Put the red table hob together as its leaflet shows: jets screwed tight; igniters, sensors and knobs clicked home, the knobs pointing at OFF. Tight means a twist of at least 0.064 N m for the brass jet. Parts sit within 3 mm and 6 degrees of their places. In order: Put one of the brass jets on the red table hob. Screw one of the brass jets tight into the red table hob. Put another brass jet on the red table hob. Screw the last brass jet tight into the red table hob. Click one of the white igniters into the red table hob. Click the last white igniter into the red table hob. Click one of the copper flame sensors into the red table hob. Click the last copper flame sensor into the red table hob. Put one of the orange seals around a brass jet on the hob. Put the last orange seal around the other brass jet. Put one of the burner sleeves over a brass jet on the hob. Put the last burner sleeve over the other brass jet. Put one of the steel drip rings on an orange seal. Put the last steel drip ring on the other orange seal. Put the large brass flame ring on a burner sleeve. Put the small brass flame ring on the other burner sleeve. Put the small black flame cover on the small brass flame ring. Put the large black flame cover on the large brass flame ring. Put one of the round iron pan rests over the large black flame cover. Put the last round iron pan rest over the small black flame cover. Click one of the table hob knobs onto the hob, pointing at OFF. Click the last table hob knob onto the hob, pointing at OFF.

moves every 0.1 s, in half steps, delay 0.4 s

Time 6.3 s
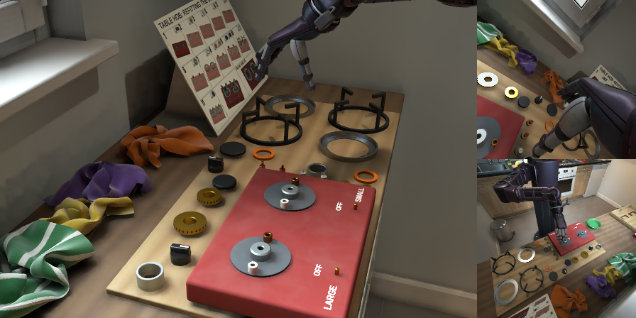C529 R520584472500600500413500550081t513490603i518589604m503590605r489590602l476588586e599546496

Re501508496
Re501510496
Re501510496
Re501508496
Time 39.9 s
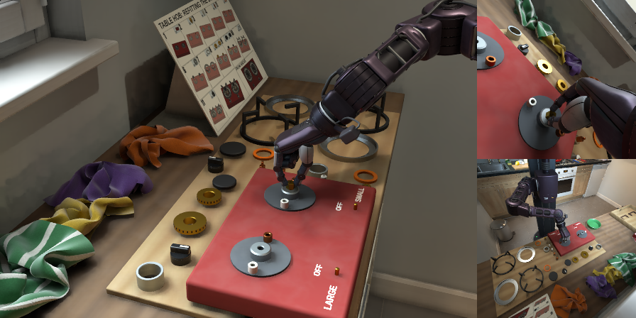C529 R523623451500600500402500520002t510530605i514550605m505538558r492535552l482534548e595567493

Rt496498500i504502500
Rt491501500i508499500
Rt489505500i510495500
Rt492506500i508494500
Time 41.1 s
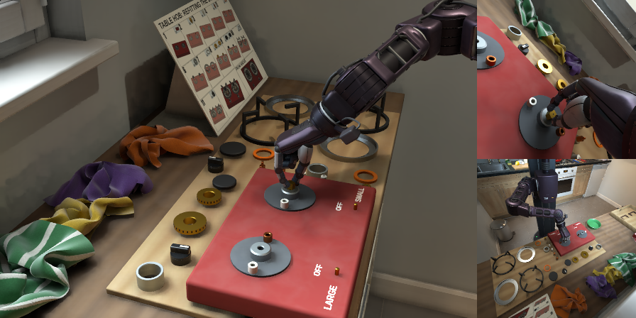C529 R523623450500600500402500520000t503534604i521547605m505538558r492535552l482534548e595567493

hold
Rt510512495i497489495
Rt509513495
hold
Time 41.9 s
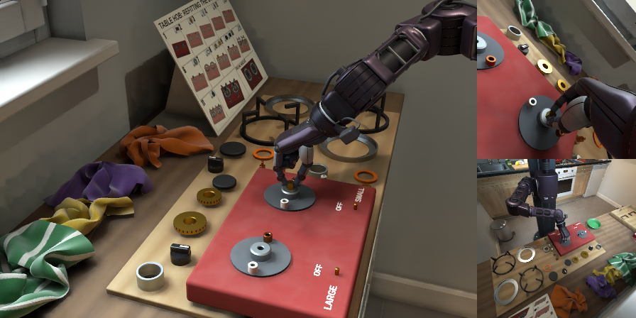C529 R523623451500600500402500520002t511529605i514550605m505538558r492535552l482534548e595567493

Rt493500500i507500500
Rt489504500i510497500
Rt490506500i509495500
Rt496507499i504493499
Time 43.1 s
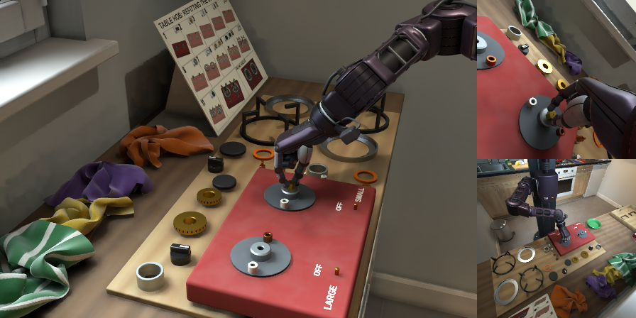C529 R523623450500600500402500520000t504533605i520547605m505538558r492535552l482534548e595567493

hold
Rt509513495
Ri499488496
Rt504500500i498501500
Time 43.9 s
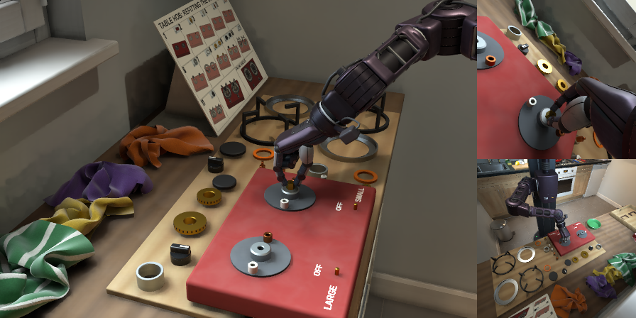C529 R523623451500600500402500520002t510529605i514551605m505538558r492535552l482534548e595567493

Rt490502500i509498500
Rt489505500i510495500
Rt493507500i506494500
Rt501509500i500492499
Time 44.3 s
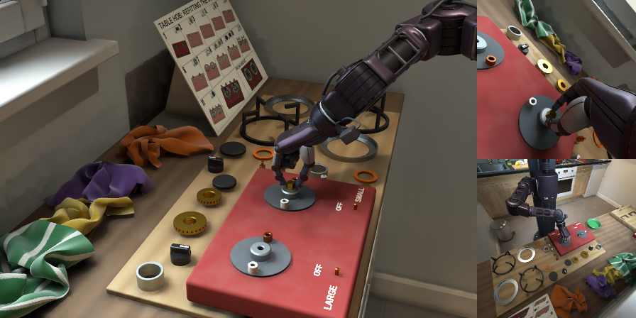C529 R523623451500600500402500520008t512526604i513555605m505538558r492535552l482534548e595567493

Rt508511498i495489497
Rt511512498i494488496
Rt511507499i496492498
Rt511507499i497493498
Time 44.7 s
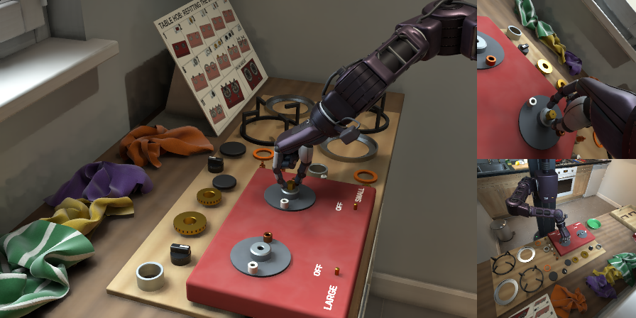C529 R523623451500600500402500520001t501530604i524550605m505538558r492535552l482534548e595567493

R501500498t511508498i498492497
Rt510509497i497491496
Rt510511496i497490495
Rt510511495i497490495
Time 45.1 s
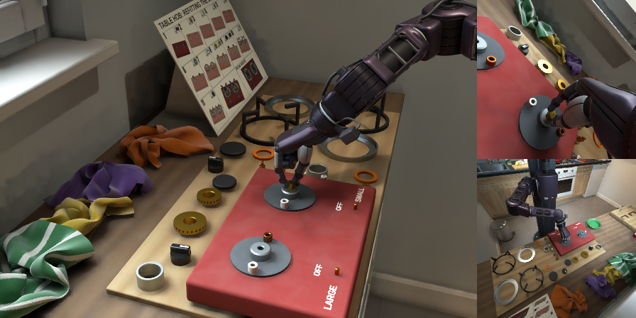C529 R523623450500600500402500520000t504533605i519547605m505538558r492535552l482534548e595567493

Rt510513495i498489495
hold
hold
Rt503499500i499502500
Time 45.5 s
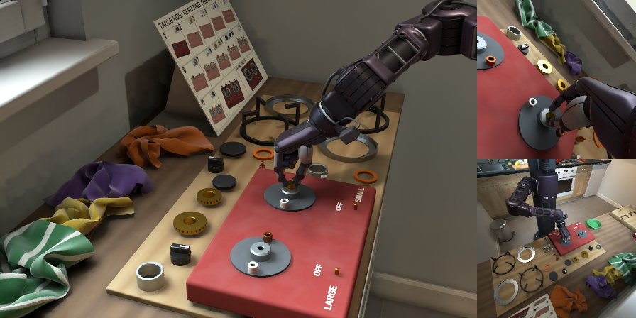C529 R523623451500600500402500520001t507530605i517549605m505538558r492535552l482534548e595567493

Rt502496500i499505500
Rt501496500
Rt497497500i503503500
Rt492500500i507499500
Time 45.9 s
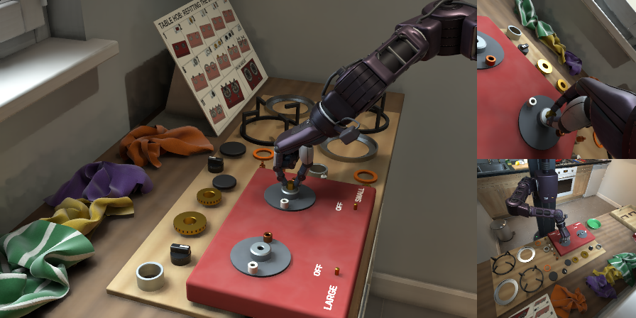C529 R523623451500600500402500520002t511529605i514551605m505538558r492535552l482534548e595567493

Rt489504500i510496500
Rt490506500i508494500
Rt498508499i503493499
Rt506511499i497490498
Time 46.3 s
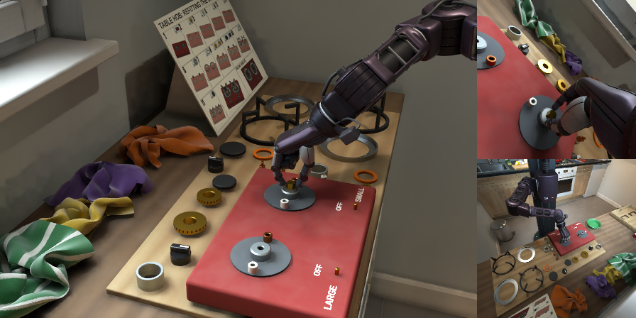C529 R523623450500600500402500520009t511525605i515555605m505538558r492535552l482534548e595567493

Rt511513497i494488496
Rt511507499i495492497
Rt511507498
Ri497493497
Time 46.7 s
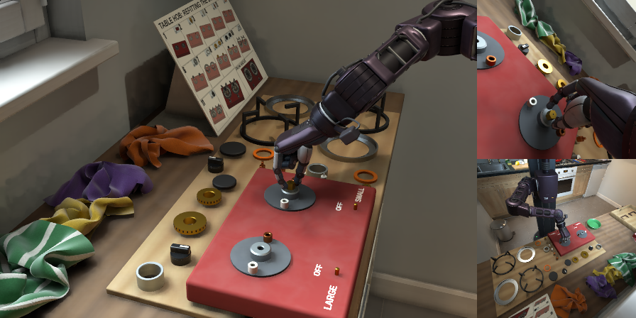C529 R523623450500600500402500520000t501532605i523548605m505538558r492535552l482534548e595567493

Rt510509497
Rt510510496i497491496
Rt510511496
Rt509512495
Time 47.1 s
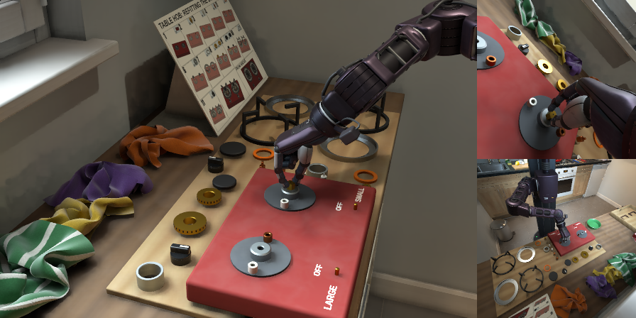C529 R523623450500600500402500520000t505532605i519548605m505538558r492535552l482534548e595567493

Ri499489495
Rt507514495
Rt503500500i497501500
Rt503497500i498504500
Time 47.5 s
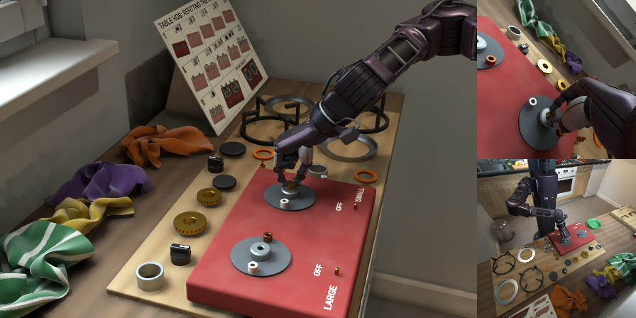C529 R523623451500600500402500520001t509530605i516550605m505538558r492535552l482534548e595567493

Rt502495500i498505500
Rt499497500i501503500
Rt494499500i506501500
Rt490503500i510497500
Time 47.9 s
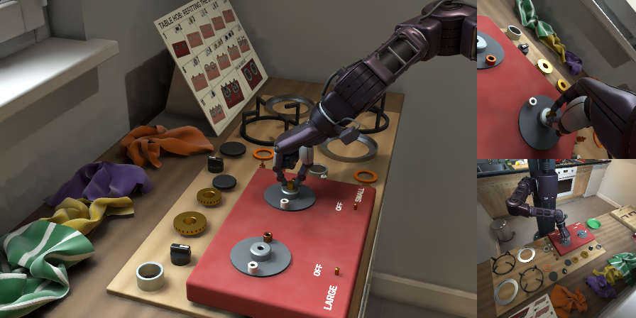C529 R523623451500600500402500520004t511528605i513551605m505538558r492535552l482534548e595567493

Rt490506500i510495500
Rt494507500i505494500
Rt502509499i499492498
Rt509512498i495488497
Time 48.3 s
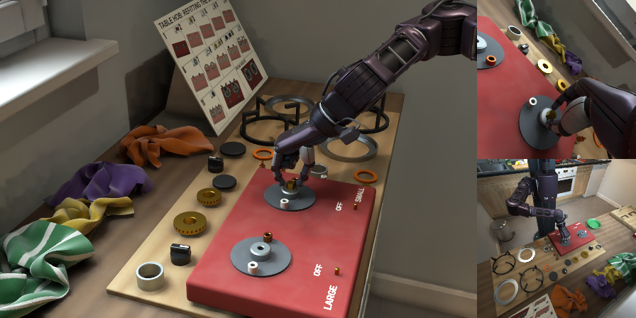C529 R523623450500600500402500520009t509525605i516555605m505538558r492535552l482534548e595567493

Rt511512498i494488496
Rt511507499i496493498
hold
Rt511508498i497492497
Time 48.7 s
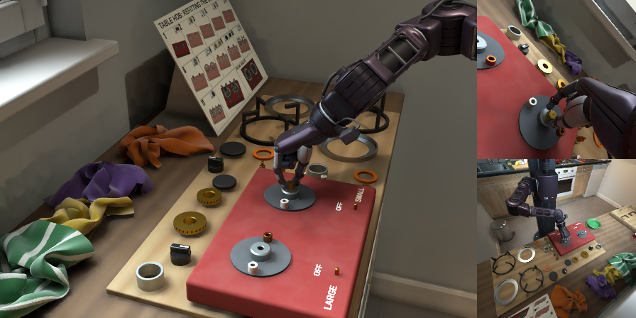C529 R523623451500600500402500520000t502533604i522547604m505538558r492535552l482534548e595567493

Rt511510497i497492496
Rt511511496i497491496
Rt510512495i497490495
Ri498489495
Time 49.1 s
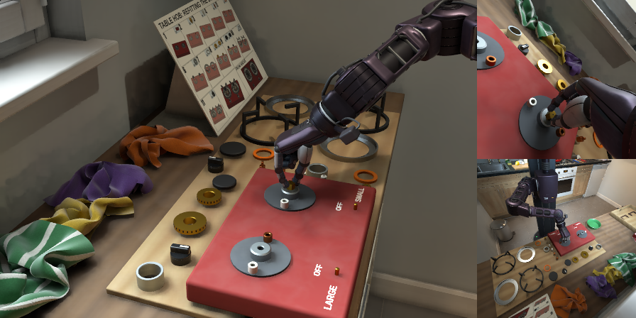C529 R523623451500600500402500520000t505532605i520547605m505538558r492535552l482534548e595567493

hold
Rt507514495i501488496
Rt502498499i499502500
Rt502495499i499505500
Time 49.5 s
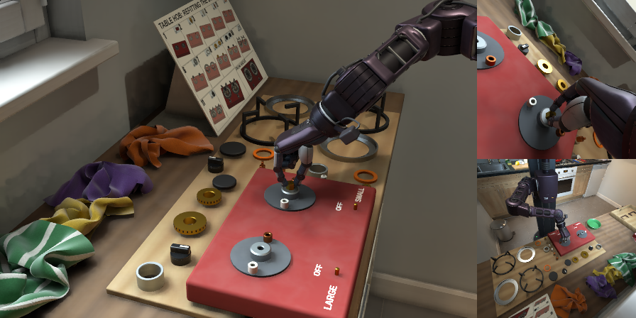C529 R523623451500600500402500520002t509530605i515550605m505538558r492535552l482534548e595567493

Rt500496500i500505500
Rt496498500i504503500
Rt491502500i508499500
Rt489505500i510495500
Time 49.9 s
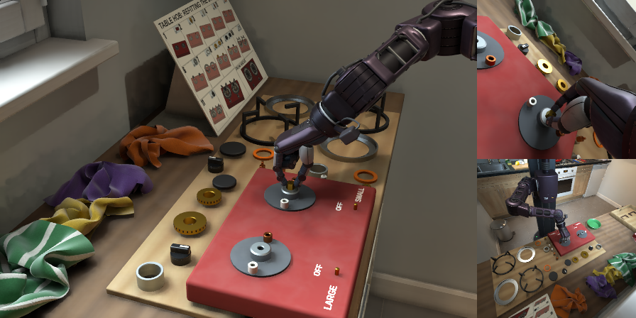C529 R523623451500600500402500520004t512528604i513552605m505538558r492535552l482534548e595567493

Rt492506500i507494500
Rt499508500i502492499
Rt506511499i496489497
Rt510512498i494488496
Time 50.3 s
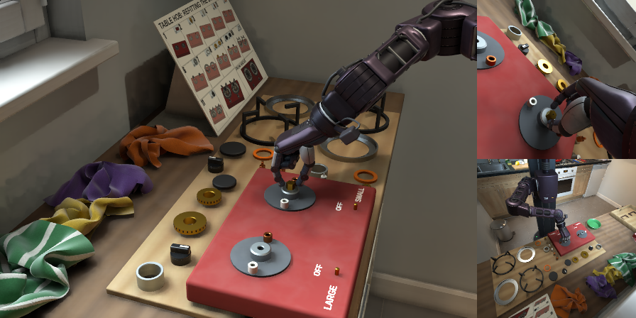C529 R523623450500600500402500520008t507526604i519555605m505538558r492535552l482534548e595567493

Rt511507499i495492498
Rt511507499i497493498
Rt511508498i497493497
Ri497492496
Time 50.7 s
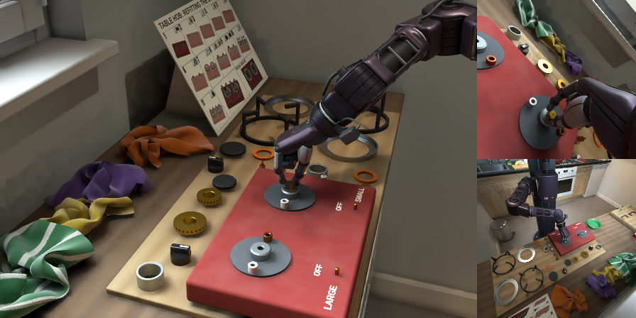C529 R523623451500600500402500520000t503533604i522546604m505538558r492535552l482534548e595567493

Rt510510496i497491495
Rt510512495
Ri498489496
hold
